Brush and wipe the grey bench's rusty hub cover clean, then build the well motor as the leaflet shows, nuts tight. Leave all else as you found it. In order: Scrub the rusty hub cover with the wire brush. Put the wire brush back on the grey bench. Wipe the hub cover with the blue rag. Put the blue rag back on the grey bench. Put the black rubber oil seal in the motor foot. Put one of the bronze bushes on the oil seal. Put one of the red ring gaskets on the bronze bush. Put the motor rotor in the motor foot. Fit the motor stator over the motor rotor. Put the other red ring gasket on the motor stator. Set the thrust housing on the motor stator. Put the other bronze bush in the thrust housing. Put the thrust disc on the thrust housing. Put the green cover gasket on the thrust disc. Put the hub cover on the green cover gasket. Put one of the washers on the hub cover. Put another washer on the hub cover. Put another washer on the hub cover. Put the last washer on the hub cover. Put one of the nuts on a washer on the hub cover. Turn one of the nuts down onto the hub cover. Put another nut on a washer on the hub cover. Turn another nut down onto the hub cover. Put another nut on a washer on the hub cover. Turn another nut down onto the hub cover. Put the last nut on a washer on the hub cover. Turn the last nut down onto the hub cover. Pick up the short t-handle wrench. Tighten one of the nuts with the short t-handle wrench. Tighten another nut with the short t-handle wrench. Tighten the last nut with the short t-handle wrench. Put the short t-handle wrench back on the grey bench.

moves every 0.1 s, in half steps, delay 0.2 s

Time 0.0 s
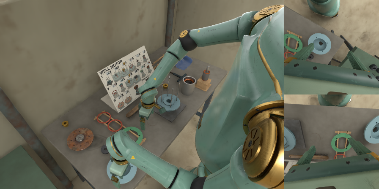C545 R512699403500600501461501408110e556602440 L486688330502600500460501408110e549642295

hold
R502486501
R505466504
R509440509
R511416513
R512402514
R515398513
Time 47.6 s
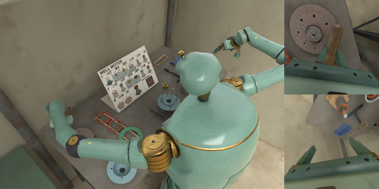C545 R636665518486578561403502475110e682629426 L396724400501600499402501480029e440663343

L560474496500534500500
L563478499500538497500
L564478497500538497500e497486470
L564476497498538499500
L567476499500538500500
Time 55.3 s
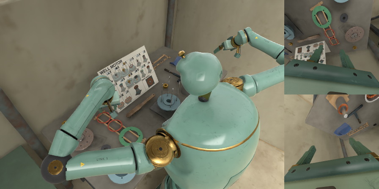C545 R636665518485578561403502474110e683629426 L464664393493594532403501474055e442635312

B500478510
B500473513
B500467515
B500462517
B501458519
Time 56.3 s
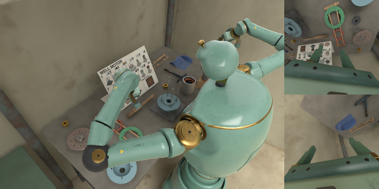C545 R643665549478578558407502463110e700629464 L487664405489594531407501463055e475635322

B501442527
B501442527
B501441527
B501441527
B501443526
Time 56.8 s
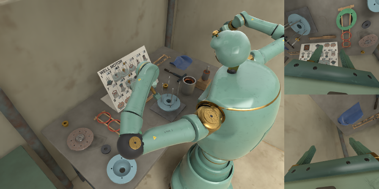C545 R646665575473578556411502454110e711629496 L505664416486594530411501454055e500635332

B501445525
B501447525
B501449524
B500453522
B500456520
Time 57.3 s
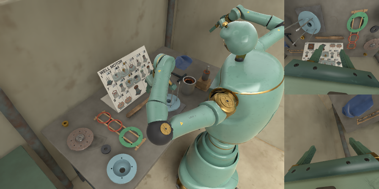C545 R646665600468578553416502446110e718629527 L520664429483594529416501446055e524635345

B500461517
B500466515
B500471513
B500476511
B500482509
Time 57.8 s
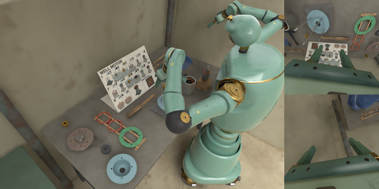C545 R646665617464578551419502441110e722629548 L530664439481594527419501441055e539635355

B500488506
B500494503
hold
hold
R489508492496506499500
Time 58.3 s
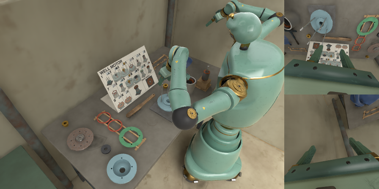C545 R645665622464578550420502440110e723629555 L533664441481594527420501439055e543635358

R475520484490512497494
R456532475484518495500
R444538469479524495491
R440544464479526495500
R440546464479526495496
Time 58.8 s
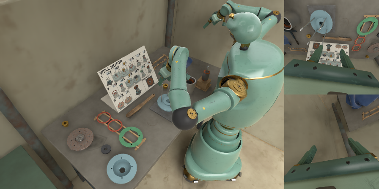C545 R637671617472584546413498450101e716628562 L533664441481594527420501439055e543635358

R440546464476526495500e436536565
R440546464476526495496e430552565
R440546464476526495500
R440544464478526494496
R441544462478526494500
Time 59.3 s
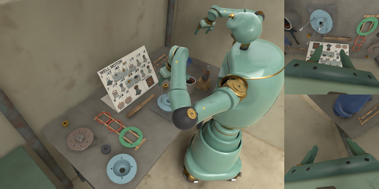C545 R620682608486593533404495473093e699637578 L533664441481594527420501439055e543634357

R441544462478526494497
R441544462478526496500
R439542461478526496496
R439542461478526494500e420544511
R441540462478526494500e427526509
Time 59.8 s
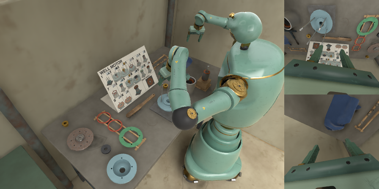C545 R604694598496599515400496498082e677659586 L533664441481594527420501439055e543635357

R451532469484522495500e443514503
R464522479488516499500e462508502
R484512488493508500500e480502500
R495504496497502500503
R500498500
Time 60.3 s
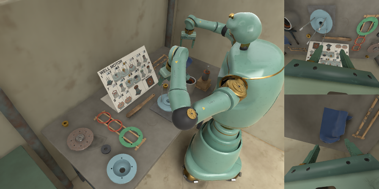C545 R593701591502600501401501515082e663663588 L533664441481594527420501439055e543635357

R501500498500498500495
hold
R500498500500500500500
hold
hold
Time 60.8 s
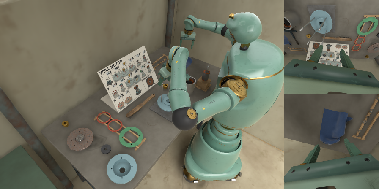C545 R593701591502600500401501515080e663663588 L533664441481594527420501439055e543635357

hold
hold
R500510497500506500497
R499520494500516500491
R496534492500524500500
R495542489500530500494
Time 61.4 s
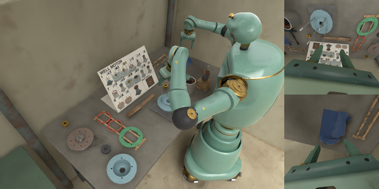C545 R592703591501600500402501520071e663664587 L533664441481594527420501439055e543635357

R494548488500534500500
R495548486502534501494
R495548486502534501500
R495548489500534500496e499522494
R496548492500530500500e499520494
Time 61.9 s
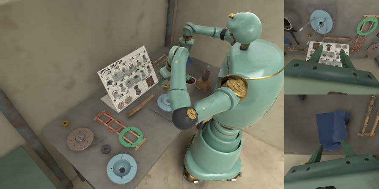C545 R590715588501600501412501548059e663671586 L533664441481594527420501439055e543635357

R496546492500524500500
R498544493500514500500
R500542497
R501542498
R501540498
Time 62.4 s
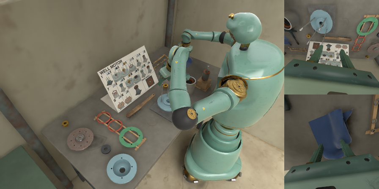C545 R589727587502600500422502562055e662676584 L533664441481594527420501439055e543635357

R501534498
R502524501
R502512501
hold
hold
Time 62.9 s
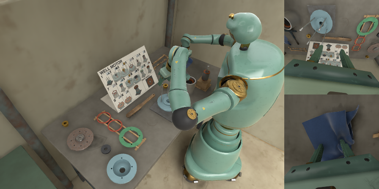C545 R589735587502600500422501562055e662679583 L533664441481594527420501439055e543635357

R500502500500500500460
R500502500500500500460
R501500498500500500460
R503500500500500500478
R503500500
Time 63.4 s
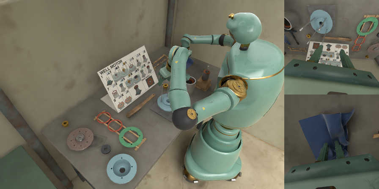C545 R589735587501600500422501562013e662679583 L533664441481594527420501439055e543635357

hold
hold
hold
R500490500
R500478500
R500462500
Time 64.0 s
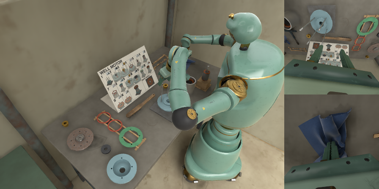C545 R589735587502600500422501562002e662679583 L533664441481594527420501439055e543635357

R503450500
R503444500
R503442500
R510438500
R520436497
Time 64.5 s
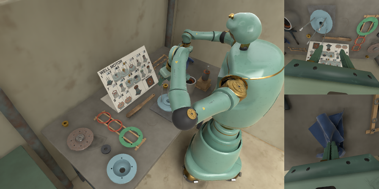C545 R590722587501600501422501562002e663673585 L533664441481594527420501439055e543635357

R527432497
R528430496
R531430495
R530434497
R525444496
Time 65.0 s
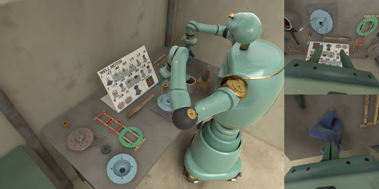C545 R596705586501600501422501562002e668664587 L533664441481594527420501439055e543635357

R517460497
R508480499
hold
hold
hold
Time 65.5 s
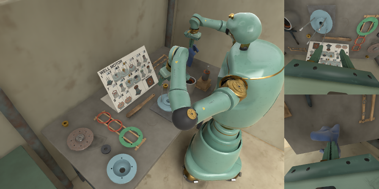C545 R600696585502600500422501562002e671659588 L533664441481594527420501439055e543635357

R501498498
hold
hold
hold
hold
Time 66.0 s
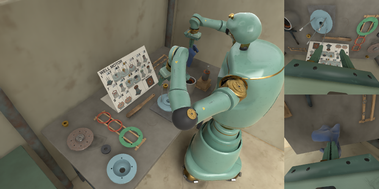C545 R600696585502600500422501562002e671659588 L533664441481594527420501439055e543635357

hold
hold
hold
hold
hold
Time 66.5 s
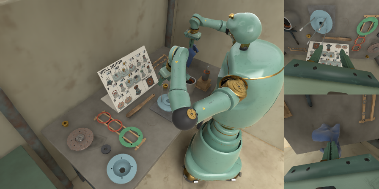C545 R600696585502600500422501562002e671659588 L533664441481594527420501439055e543635357

hold
hold
hold
hold
R497484498500496500500
R495466494500492500500
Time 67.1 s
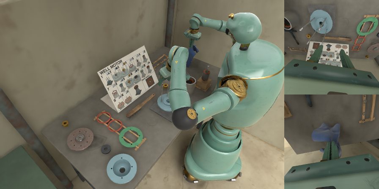C545 R600696585502600500422501562002e671659588 L533664441481594527420501439055e543635357

R491446489500488500500
R491434486500484500500e479464505
R487428483500482500500e479454505
R485430479500482500500e478452504
R480444466500482500500e470460503
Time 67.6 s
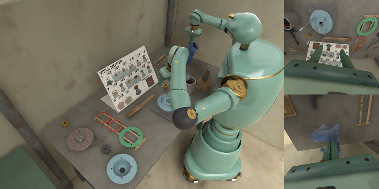C545 R598684583501600501416501554002e666652589 L533664441481594527420501439055e543635357

R473456453500484500500e464464501
R467466444500486500500e454468499
R464468441498486499500e451470496
R465472440497486500500e448470494
R464472441499486502500e453472493
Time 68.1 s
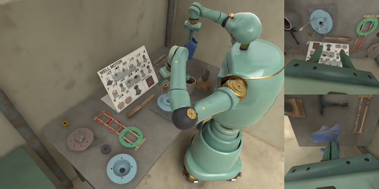C545 R591672572502600501409501542002e656643589 L533664441481594527420501439055e543635357

R471476452499488502500
R480482463500490500500
R491492481
hold
R500498500
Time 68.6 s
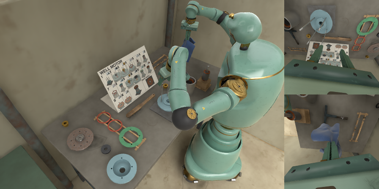C545 R584666560502600501405501532002e646638587 L533664441481594527420501439055e543635357

hold
hold
hold
hold
hold
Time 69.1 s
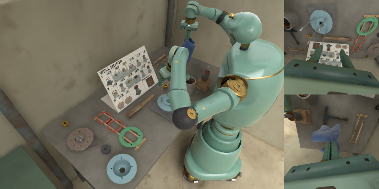C545 R584666560502600501405501532002e646638587 L533664441481594527420501439055e543635357

hold
hold
hold
hold
hold
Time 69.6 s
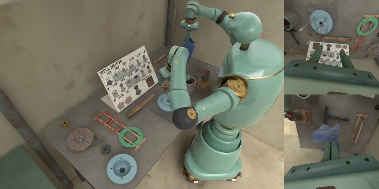C545 R584666560502600501405501532002e646638587 L533664441481594527420501439055e543635357

hold
hold
hold
hold
hold
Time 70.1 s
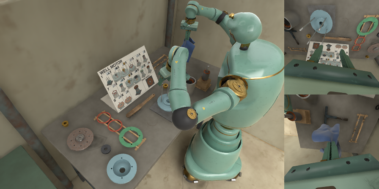C545 R584666560502600501405501532002e646638587 L533664441481594527420501439055e543635357

B501501501
B503506502
B505513504
B507521506
B510527508
B513533509
